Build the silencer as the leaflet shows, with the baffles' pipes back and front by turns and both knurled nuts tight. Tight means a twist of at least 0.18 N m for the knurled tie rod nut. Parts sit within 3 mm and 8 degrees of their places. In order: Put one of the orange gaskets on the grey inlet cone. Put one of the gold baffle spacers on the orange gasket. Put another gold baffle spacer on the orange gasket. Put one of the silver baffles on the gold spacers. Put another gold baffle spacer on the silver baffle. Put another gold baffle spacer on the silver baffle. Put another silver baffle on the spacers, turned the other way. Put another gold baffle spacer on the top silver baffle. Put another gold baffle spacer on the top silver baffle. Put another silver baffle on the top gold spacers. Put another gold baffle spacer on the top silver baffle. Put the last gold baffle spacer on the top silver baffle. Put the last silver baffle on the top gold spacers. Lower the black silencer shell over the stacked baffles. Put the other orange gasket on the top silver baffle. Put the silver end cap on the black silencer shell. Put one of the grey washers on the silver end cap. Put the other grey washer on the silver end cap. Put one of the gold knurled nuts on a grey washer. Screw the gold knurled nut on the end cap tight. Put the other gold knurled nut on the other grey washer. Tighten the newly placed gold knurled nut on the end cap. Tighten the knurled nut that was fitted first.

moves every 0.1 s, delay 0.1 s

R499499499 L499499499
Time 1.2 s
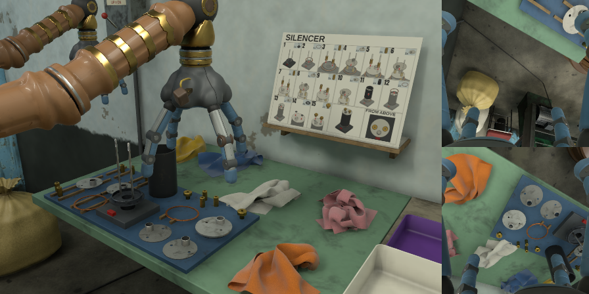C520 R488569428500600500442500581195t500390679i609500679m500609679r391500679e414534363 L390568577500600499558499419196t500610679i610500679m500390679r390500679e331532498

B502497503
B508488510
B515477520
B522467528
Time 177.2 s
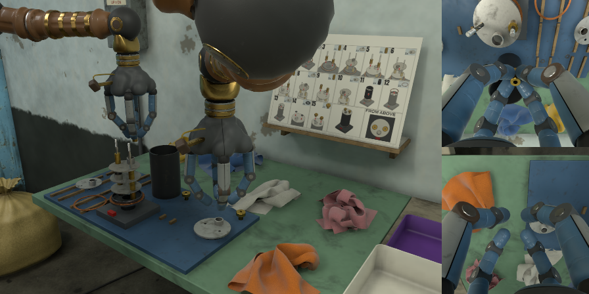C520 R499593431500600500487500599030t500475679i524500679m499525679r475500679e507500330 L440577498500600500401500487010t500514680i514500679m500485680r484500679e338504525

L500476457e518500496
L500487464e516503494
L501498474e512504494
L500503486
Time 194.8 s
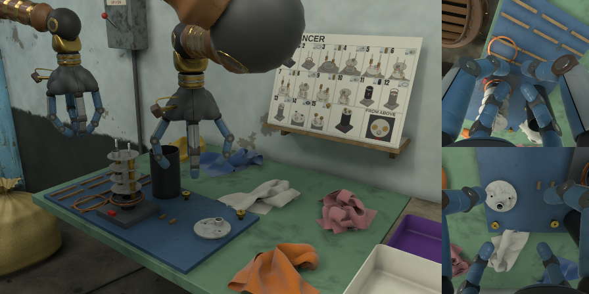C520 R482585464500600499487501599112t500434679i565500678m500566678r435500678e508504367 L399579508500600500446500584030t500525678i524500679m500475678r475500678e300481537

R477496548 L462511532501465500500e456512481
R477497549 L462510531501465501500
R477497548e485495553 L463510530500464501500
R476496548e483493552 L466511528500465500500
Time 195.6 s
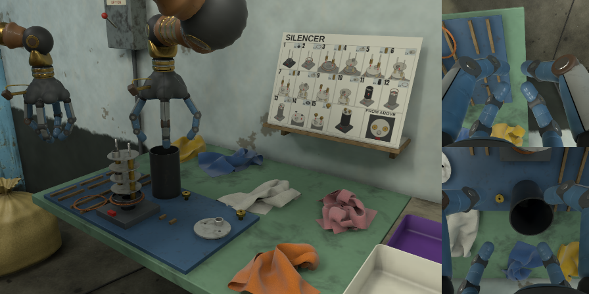C520 R460583510500600499487501599112t500434679i565500678m500566678r435500678e495501412 L369592532500600499400500491030t500525678i524500679m500475678r475500678e269494518

R497507510
R500502501
hold
hold
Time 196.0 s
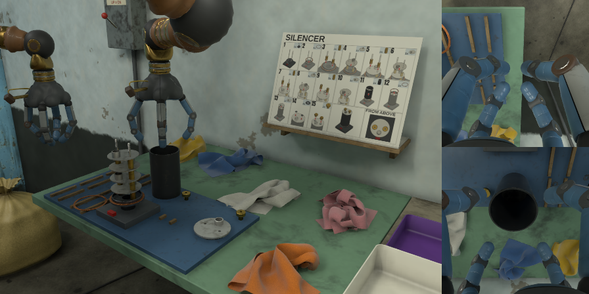C520 R457586517501600499487501599112t500434679i565500678m500566678r435500678e490501418 L369593532499600500401499487030t500525678i524500679m500475678r475500678e269495518

hold
hold
L501499499
R502499498 L502499498
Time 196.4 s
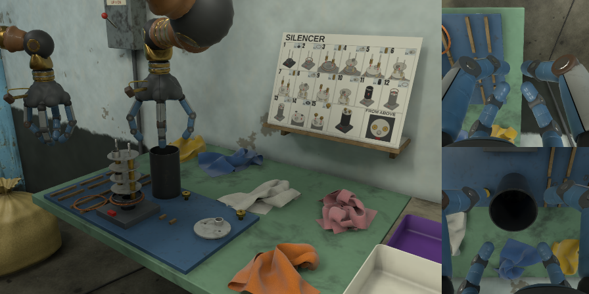C520 R457586516501600500487500599112t500434679i565500678m500566678r435500678e491501418 L369593532499600500401499488030t500525678i524500679m500475678r475500678e269495518

R502499498
hold
hold
hold
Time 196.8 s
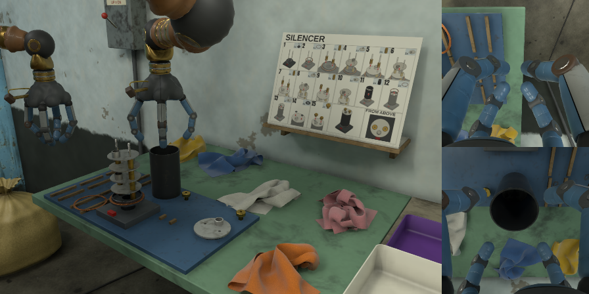C520 R457586516501600500487500599112t500434679i565500678m500566678r435500678e491501418 L369593532499600500401499488030t500525678i524500679m500475678r475500678e270495518

R506500485 L514497496t500507500i507500500m500494500r494500500
R513501471 L529495492t500512500i513500500m500488500r488500500
R519503460e517507466 L542494489500500500500t500516501i517500501m500483501r483500501
R522504455e518506461 L549493489t500517501i519500501m500481501r482500501
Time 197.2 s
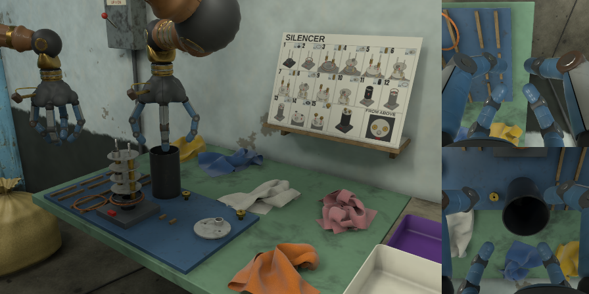C520 R461586509501600500487500599112t500434679i565500678m500566678r435500678e494503412 L377592531499600500401499488046t500533678i532500678m500468678r468500678e275497520

R523504452e517506458 L551493488t500518500i519500500m500481500r481500500
R523504451e515505456 L550493489t500518500i519500500m500481500r481500500
R523504451e513504455 L549493490t500518500i519500500m500481500r481500500
R523504451e512502454 L549493490t500513500i514500500r486500500
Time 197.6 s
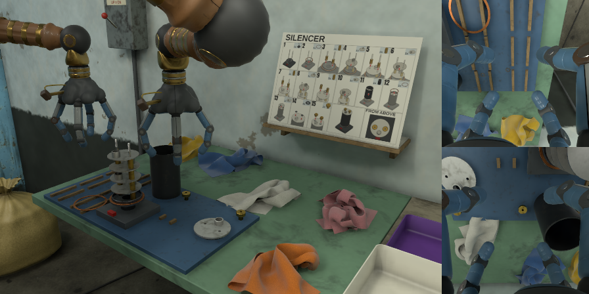C520 R471588488501600501487499599112t500434679i565500678m500566678r435500678e502505391 L400590527499600500401499487091t500556679i555500679m500445679r445500679e294501525

R523504452e510500455 L549494489m500492500
R523503452e508499456 L549493488
R521504452e506497457 L549493488
R520505453e504496457 L550493488
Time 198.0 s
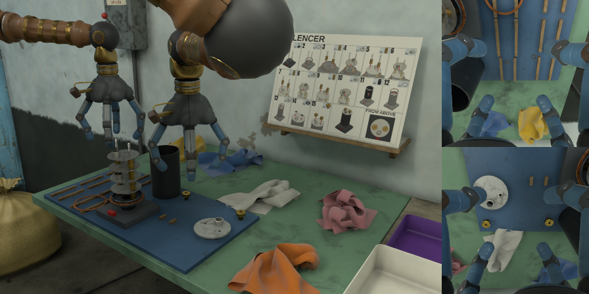C520 R481590468501600501487499599112t500434679i565500678m500566678r435500678e507506369 L422587522499600500401499487112t500566679i565500679m500435679r435500679e316502528

R521505454e503494458 L548493489
R522505454 L546493490
R523504455 L547492491e549492496
R521503456 L546492490e548491494
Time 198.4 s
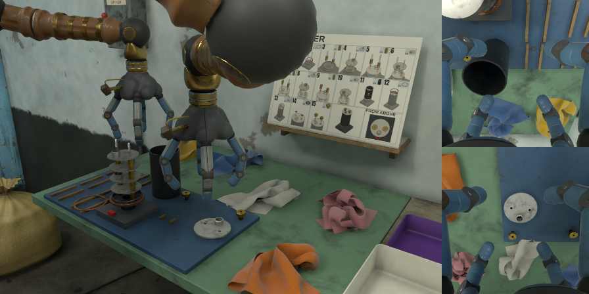C520 R491592448501600501487499599112t500434679i565500678m500566678r435500678e508504348 L443584518498600499401498487112t500566679i565500679m500435679r434500679e337501527

R518502462 L536499493e538495492
R512501470 L522506495
R505500484 L508506499
R500499495 L500502501
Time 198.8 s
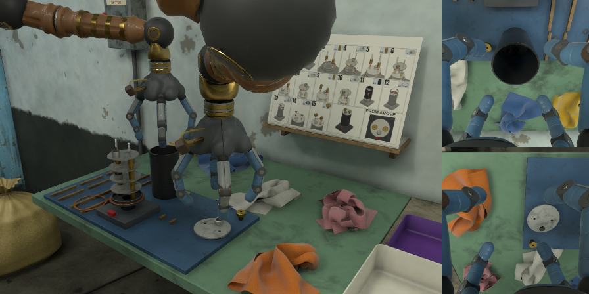C520 R499594432500600501487499599112t500434679i565500678m500566678r435500678e507500332 L458585515498600500401498488112t500566679i566500679m500435679r434500679e354498524

hold
L498499500
hold
hold
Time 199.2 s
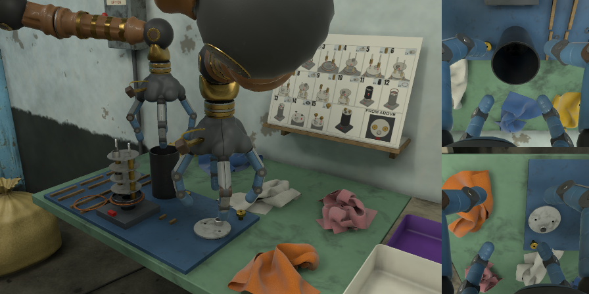C520 R498593432500600500487500599112t500434679i565500678m500566678r435500678e507500331 L457585515499600500401499488112t500566679i566500679m500435679r434500679e354499524

hold
R498498499
R497498500 L497499500
hold
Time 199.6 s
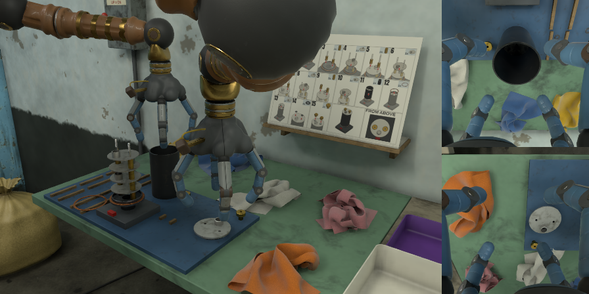C520 R499593432500600500487500599112t500434679i565500678m500566678r435500678e507500330 L458585515499600500401499488112t500566679i566500679m500435679r434500679e354499524

hold
hold
L499512500
L498525500
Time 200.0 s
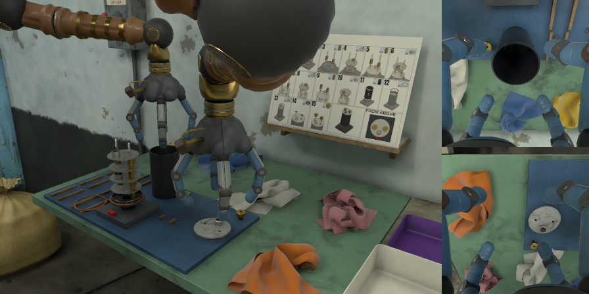C520 R498593432500600500487500599112t500434679i565500678m500566678r435500678e507500331 L457586515499600500401499488112t500566679i566500679m500435679r434500679e354499524

L498527500
L499523500
L498519499e505505494
L498516499e504503495
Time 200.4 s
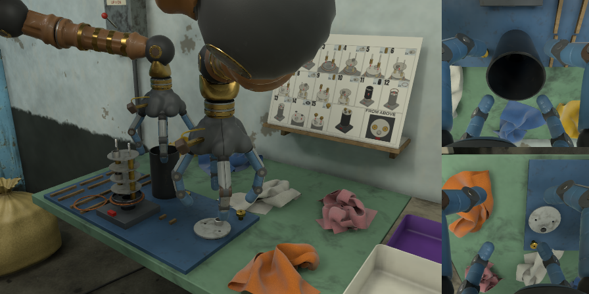C520 R498593432500600500487500599112t500434679i565500678m500566678r435500678e507500331 L458597515499600500401499488112t500566679i566500679m500435679r434500679e355503521

L498509500
hold
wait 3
L498499500
hold
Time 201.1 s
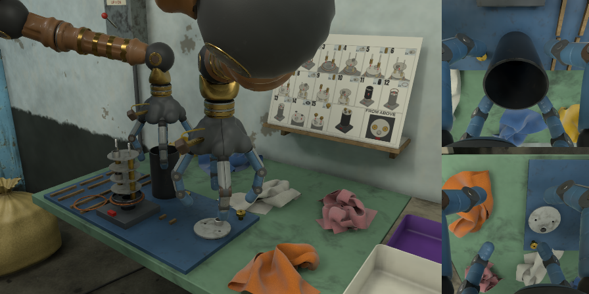C520 R498593432500600500487500599112t500434679i565500678m500566678r435500678e507500331 L457601515499600500401499488112t500566679i566500679m500435679r434500679e356504519

hold
L498500500
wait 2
Lt500495500i495500500m500505500r505500500
hold
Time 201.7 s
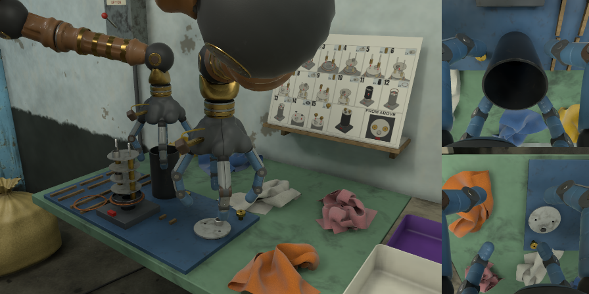C520 R498593432500600500487500599112t500434679i565500678m500566678r435500678e507500331 L457601515499600500401499488112t500566679i565500679m500435679r435500679e355505519

Lt500495500i495500500m500505500r505500500
Lt500495500i495500500m500505500r505500500
Lt500495500i495500500m500505500r505500500
Lt500495500i495500500m500505500r505500500
Lt500495500i495500500m500505500r505500500
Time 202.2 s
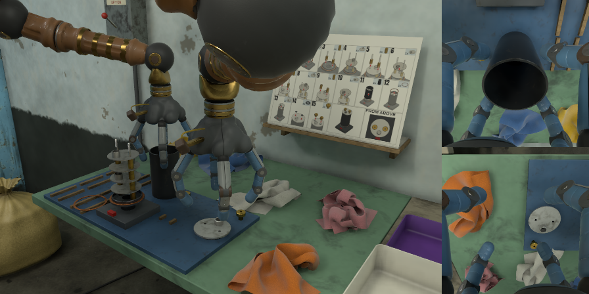C520 R498593432500600500487500599112t500434679i565500678m500566678r435500678e507500331 L457601515499600500401499488097t500558679i559500679m500442679r441500679e355505519

Lt500495500i495500500m500505500r505500500
Lt500495500i494500500m500505500r505500500
Lt500495500i495500500m500501500r505500500
Lt500499500i499500500m500501500r501500500
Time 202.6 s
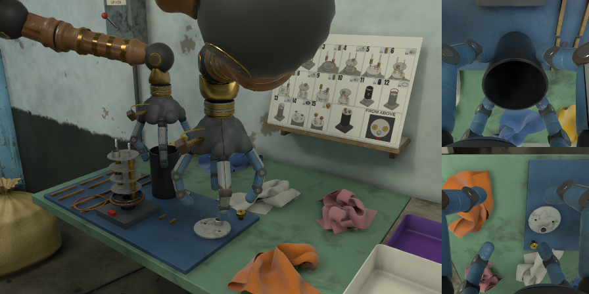C520 R498593432500600500487500599112t500434679i565500678m500566678r435500678e507500331 L457601515499600500401499488086t500552679i553500679m500446679r447500679e355504519

Lt500490497i486500496m500515496r514500496
Lt500481493i472500490m500530490r528500490
Lt500473489i462500484m500539484r538500484
L498492500
L498479500t500475490
L499465500r536500485
L499454499e500483512
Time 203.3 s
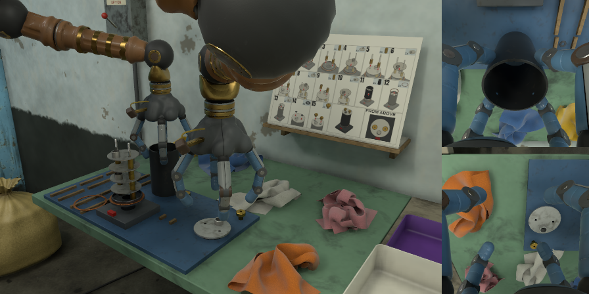C520 R498593432500600500487500599112t500434679i565500678m500566678r435500678e507500331 L457597515499600500401499488082t500550678i550499679m500448679r449500678e355504520

L498448498e501479514
L498446497e501478513
L496445495e501479512
L494445491e500479512
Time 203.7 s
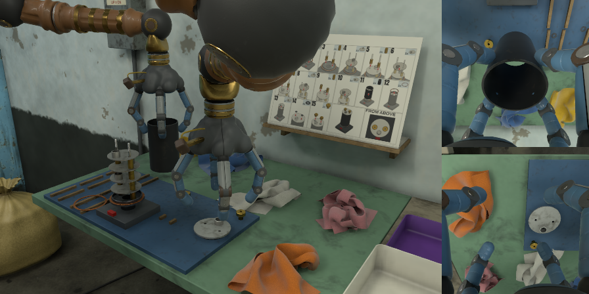C520 R498593432500600500487500599112t500434679i565500678m500566678r435500678e507500330 L457579515500600500401500488082t500550678i550499679m500448679r449500678e353496526

L489447486e498483510
L484451479e496485509
L478460472e495491506
L473472465e492498503
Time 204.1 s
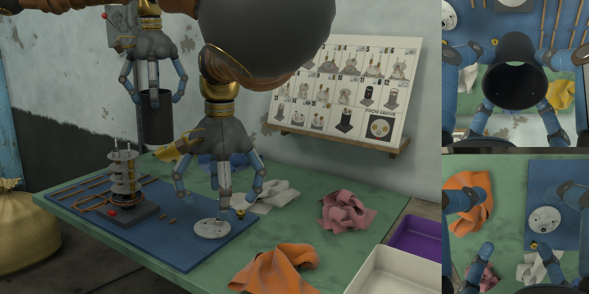C520 R498593432500600500487500599112t500434679i565500678m500566678r435500678e507500330 L453554509500600500401500488082t500550678i550499679m500448679r449500678e350488531

L470481459e491504501
L468485457e493495504
L471491461e496487507
L478500471e498494503
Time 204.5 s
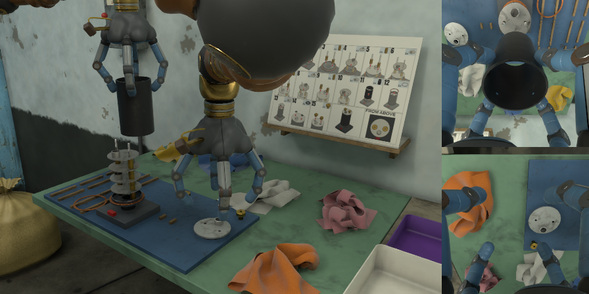C520 R498593432500600500487500599112t500434679i565500678m500566678r435500678e507500330 L441545492500600501401500488082t500550678i550499679m500448679r449500678e345488533

L486504482e499503499
L494502492e500503499
L498500498e501500500
hold
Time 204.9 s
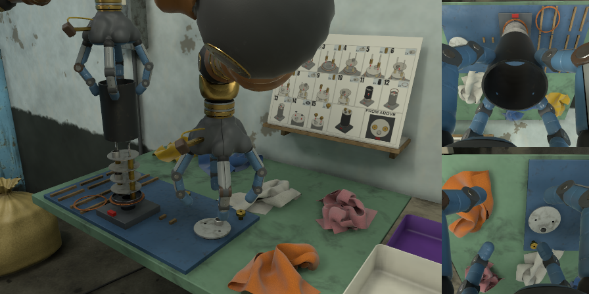C520 R498593432500600500487500599112t500434679i565500678m500566678r435500678e507500331 L435545484500600500401500488082t500550678i550499679m500448679r449500678e344487534

hold
hold
L498505500
L498513500
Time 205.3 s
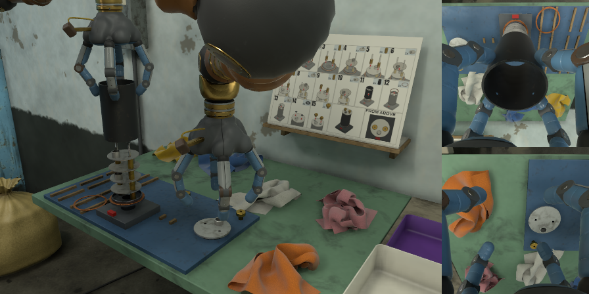C520 R498593432500600500487500599112t500434679i565500678m500566678r435500678e507500331 L435546484499600500401499488082t500549678i550499679m500448679r449500678e344487534

L498518499
L498518499
L498515500
L498512500
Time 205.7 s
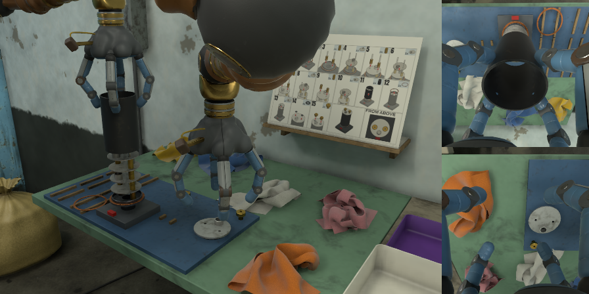C520 R498593432500600500487500599112t500434679i565500678m500566678r435500678e507500331 L435554483499600500401499488082t500549678i550499679m500448679r449500678e343490532

L498508500500500500500
L498505500
L499504500e501500500
L499504499e501499500
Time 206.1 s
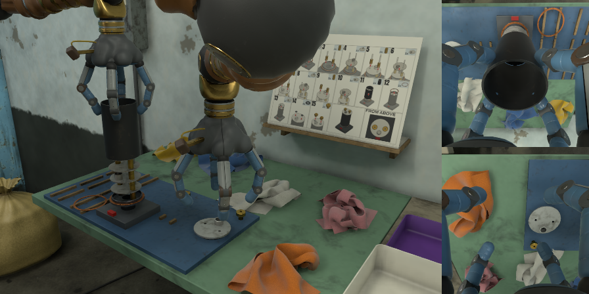C520 R498593432500600500487500599112t500434679i565500678m500566678r435500678e507500331 L435558484499600500401499488082t500549678i550499679m500448679r449500678e342493531

hold
L498500499
Lr536499485
hold
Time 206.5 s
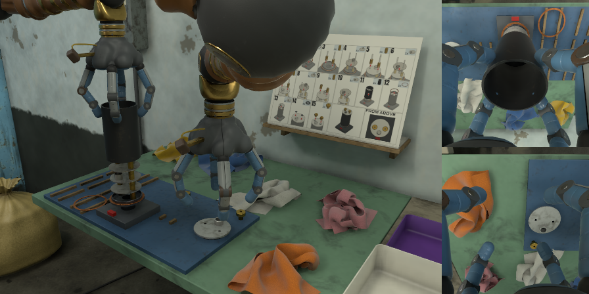C520 R498593432500600500487500599112t500434679i565500678m500566678r435500678e507500331 L435559484499600500401499488082t500549678i550499679m500448679r449500678e342492531

L498499500
L498507500
L497517500
L497525500
L498529500
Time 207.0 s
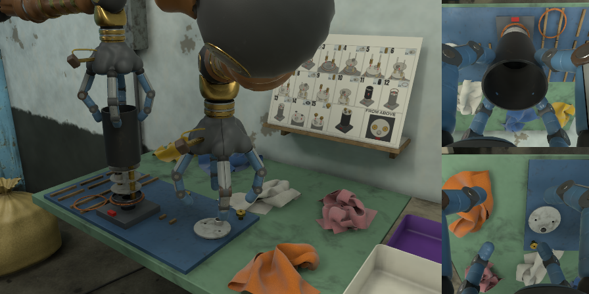C520 R498593432500600500487500599112t500434679i565500678m500566678r435500678e507500331 L435563484499600500401499488082t500549678i550499679m500448679r449500678e342494530

L498531500e497512494
L498531501e498510495
L498529501e498510494
L497525500500500499500e498510494
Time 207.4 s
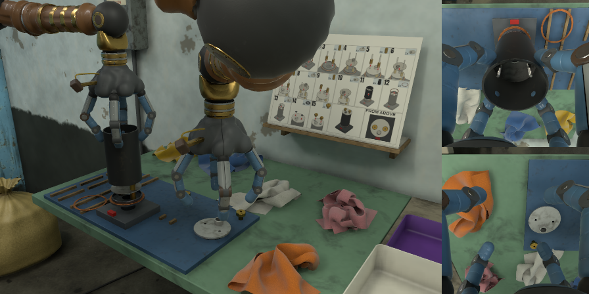C520 R498593432500600500487500599112t500434679i565500678m500566678r435500678e507500331 L435577484499600500401499488080t500549678i549500678m500450678r450500678e340500527

L498518500e499507496
L498513500e501505497
L499506500
hold
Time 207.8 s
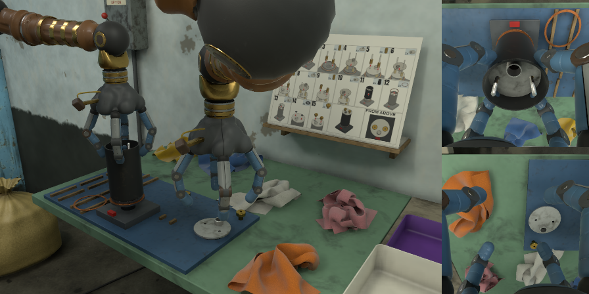C520 R498593432500600500487500599112t500434679i565500678m500566678r435500678e507500331 L435586484499600500401499488078t500548677i548500678m500451678r451499678e339503525

Lt500478492i466498486
hold
L498499500t500483494i473499490m499527490r526500491
Lt500494498i490500497m500510497r510500497
Lt500500499i499500500m500501500r501500500
Lt500500499i500500499m501500500r500500499
Lt500500499i500500499m500500499r500500499
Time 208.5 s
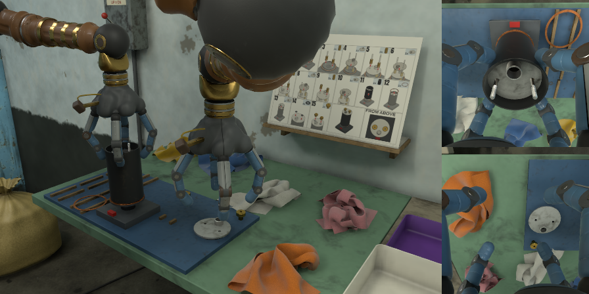C520 R498593432500600500487500599112t500434679i565500678m500566678r435500678e507500331 L435588484500600500401500488085t500551678i552500679m500447679r448499678e339504525

Lt500501500i500500499m500500499r500500499
Lt500505500i505500500m499496500r496500500
Lt500512501i512500500m499489500r488501501
Lt500513501i516500500m499486500r487501501
Li510500500m500491500r491501500
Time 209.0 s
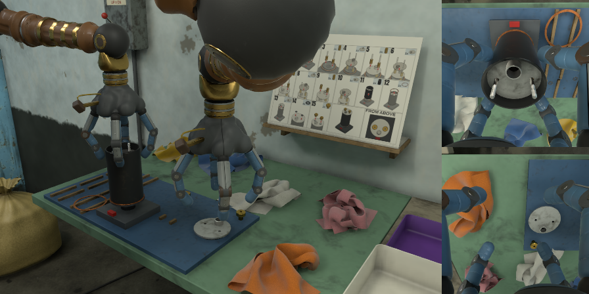C520 R498593432500600500487500599112t500434679i565500678m500566678r435500678e507500331 L435587484500600500401500488091t500555678i555500678m500444679r445499678e339504525

Lt500503500i504500500m500497500r497500500
Li499500500
L499497499
L499485500
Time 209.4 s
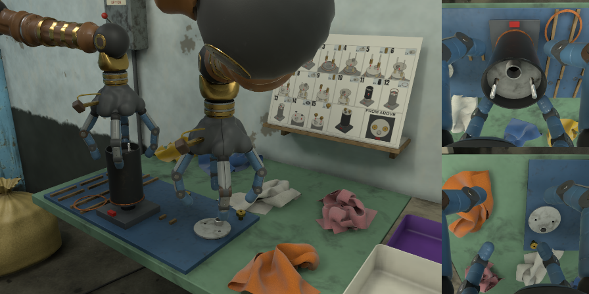C520 R498593432500600500487500599112t500434679i565500678m500566678r435500678e507500331 L435587484500600500401499488112t500565679i566500678m500434679r434500679e339504525

L498473501500497500500
L491468505500485500500
L482470508500473500500e481502502
L474480511500465500500e472510497
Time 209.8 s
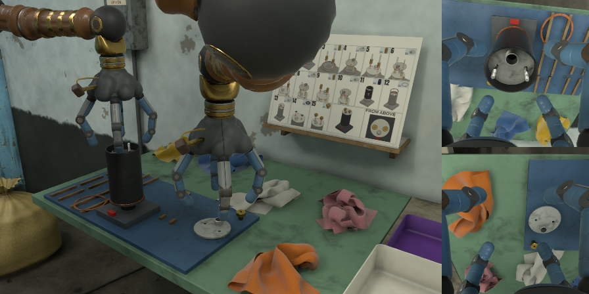C520 R498593432500600500487500599112t500434679i565500678m500566678r435500678e507500331 L434578485500600500402500478112t500565679i566500678m500434679r434500679e338502527

L471491511500460500500e468519490
L471496512500458501500e468523486
L472497512500458501500e470523483
L473497512500459501500e471516487
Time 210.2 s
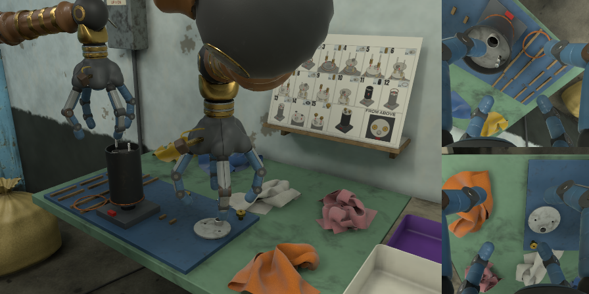C520 R498593432500600500487500599112t500434679i565500678m500566678r435500678e507500331 L421572491500600499436500423112t500565679i566500678m500434679r434500679e323509523

L473497512500459500500e472505494
L472497512500459501500e473495502
L472497512500459501500e474495501
L472497512500459501500e473494501
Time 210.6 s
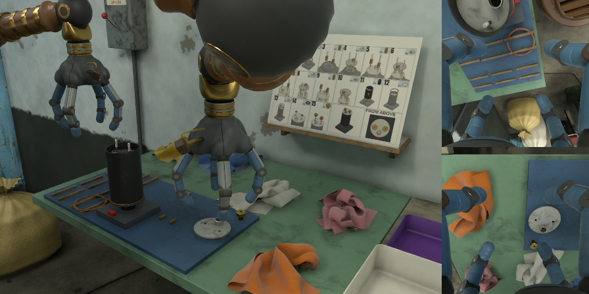C520 R498593432500600500487500599112t500434679i565500678m500566678r435500678e507500331 L410571496501600499494499400112t500565679i566500678m500434679r434500679e310513519

L472498512500459500500e473499496
L476501511500459500500e476500495
L481506508500460500500e482508488
L488510506500465501500e489516482
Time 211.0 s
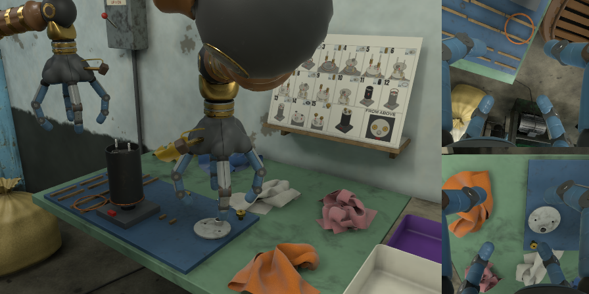C520 R498593432500600500487500599112t500434679i565500678m500566678r435500678e507500331 L399571501501600500554499416112t500565679i566500678m500434679r434500679e297512517

L493513503500472501500e496519480
L497508500500485500500e500512488
L499503499500496500500e501504497
L499500500
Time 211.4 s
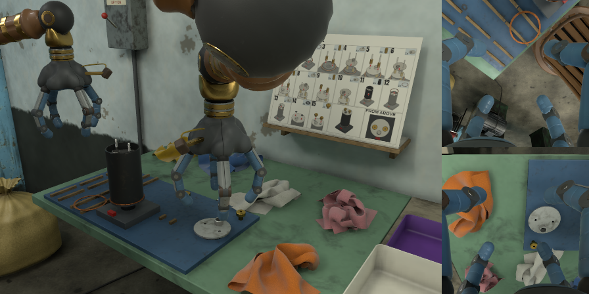C520 R498593432500600500487500599112t500434679i565500678m500566678r435500678e507500331 L397575503501600499579499439112t500565679i566500678m500434679r434500679e293519510

hold
Lt500501500i501500501r499500500
Lt500507502i512500502m500494502r489500502
Lt500517503i535500501m500480503r467500502
Lt500530502i555500493m500467502r446500495
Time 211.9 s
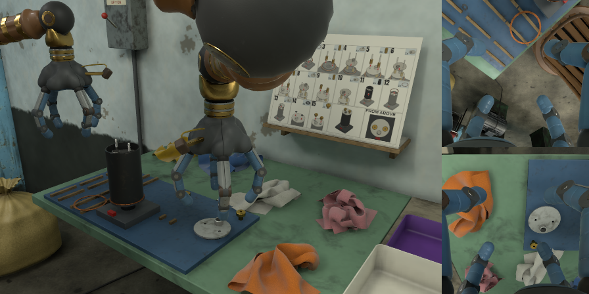C520 R498593432500600500487500599112t500434679i565500678m500566678r435500678e507500331 L397575503501600499579499439115t500567679i569500679m500433679r432500679e293519510

Lt500536499i557500484m500465499r442500484
Lt500524498i541500482m500475497r459500483
Lt500514497r479500488
Lt500506498i511500492r486500490
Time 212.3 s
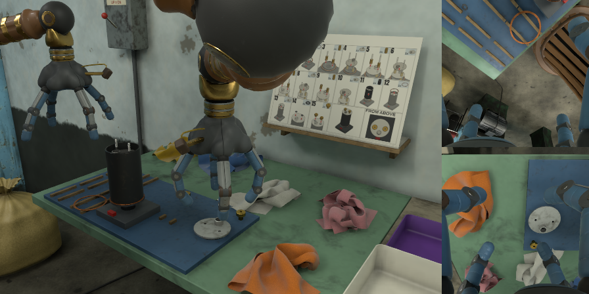C520 R498593432500600500487500599112t500434679i565500678m500566678r435500678e507500331 L397575503501600499579499439191t500605680i631500668m500395680r370500669e293519510

Lt500503499i508500494r490500492
L499500499t500493500i507500495m500502500
L499503499t500486500m500508500
L498507500m500511500
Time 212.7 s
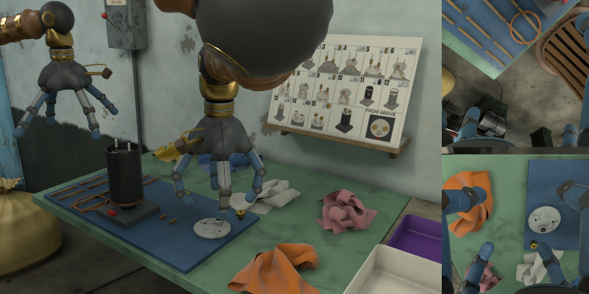C520 R498593432500600500487500599112t500434679i565500678m500566678r435500678e507500331 L397575503501600499579499439196t500609679i645500659m500391679r355500659e294519510

L498511500t500491500m500511500
L499513499t500494500m500510499
L500515499m500510499
L499517499t500496500m500511500e501502498
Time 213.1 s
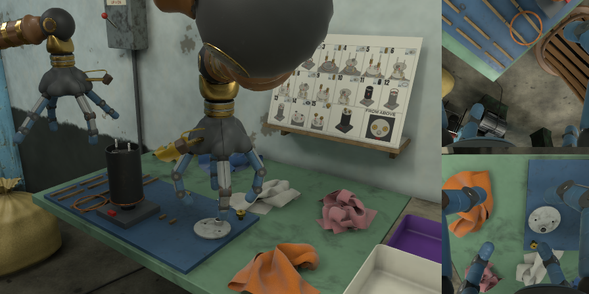C520 R498593432500600500487500599112t500434679i565500678m500566678r435500678e507500331 L397580503501600499579499439169t500594679i646500658m500405679r354500658e293520509

L499519499t500494500m500512500e500502498
L499519500t500493500m500513500e500503497
L499519500t500492500m500512500e501504496
L499518500t500492500m500512500e501504496
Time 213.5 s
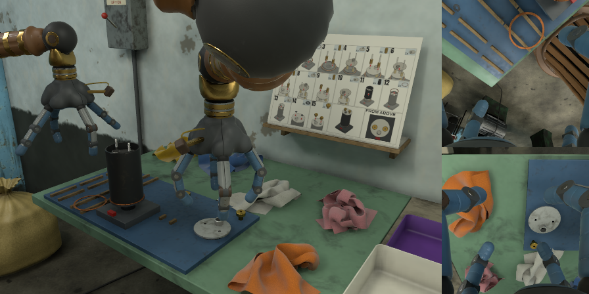C520 R498593432500600500487500599112t500434679i565500678m500566678r435500678e507500331 L397587503500600499579499438151t500588679i646500658m500417679r354500658e293521507

L499518499t500492500m500512500e501504496
L499517499t500492500m500512500e501503496
L499518500t500492500m500512500e501503496
L499518500t500492500m500512500e501504496
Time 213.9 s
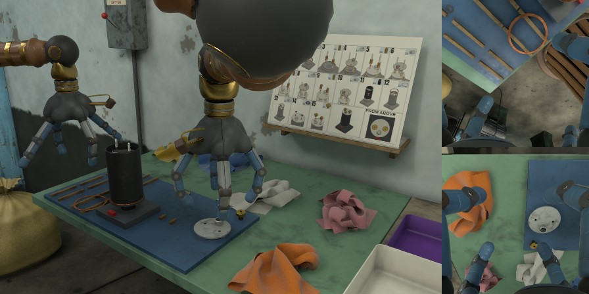C520 R498593432500600500487500599112t500434679i565500678m500566678r435500678e507500331 L397595503500600499579499439127t500578679i646500658m500432679r354500658e293523505

L499518499t500490500m500512500e502504496
L498518499t500488500m500512500e502504496
L498519499t500488500m500512497e502504496
L498519499t500488500m500512492e502504496
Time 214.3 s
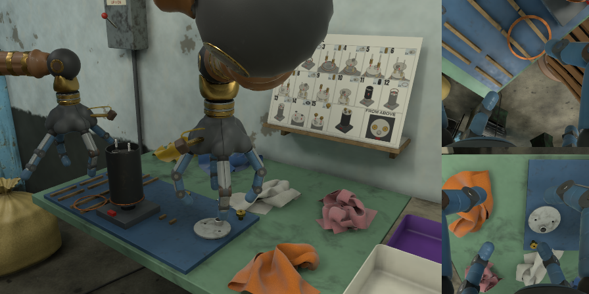C520 R498593432500600500487500599112t500434679i565500678m500566678r435500678e507500331 L397604503500600499579499439101t500567679i646500658m500446679r354500658e293524504

L499518499t500488500m500511490e503504496
L499516499t500487498m500512487e503504497
L499514500t500487493m500512491e503503497
L498512501t500488489m500511495e502502498
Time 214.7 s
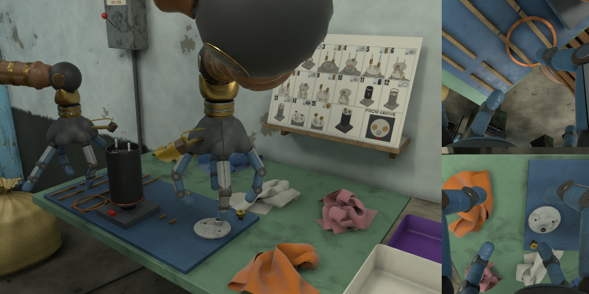C520 R498593432500600500487500599112t500434679i565500678m500566678r435500678e507500331 L397612502500600499579499439070t500551679i646500658m500461670r354500658e294526502

L498509501t500490488m500509498
L499506500t500488490m500511499
L499503499t500490495m500505500
L498501499t500493498m500505500
